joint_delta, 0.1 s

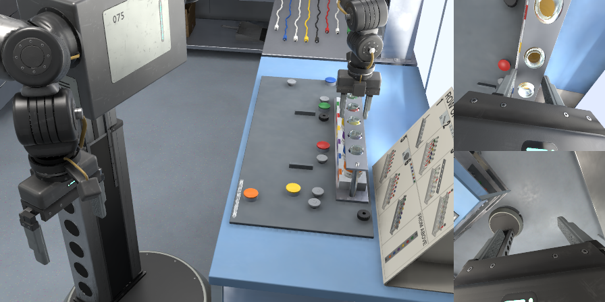R joints -18 124 19 117 -71 27 133, 394 -487 319, 0 0 -100, 0 -100 0, 110. L joints 101 48 -118 95 -69 5 70, 523 400 118, 0 0 -100, 91 41 0, 52. Torso joints 812. Base. Camera 935 -886 915, -44 69 -58, 84 54 0

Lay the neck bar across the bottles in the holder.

R500499500500500500500500 L492499500498506495499491 B500500500
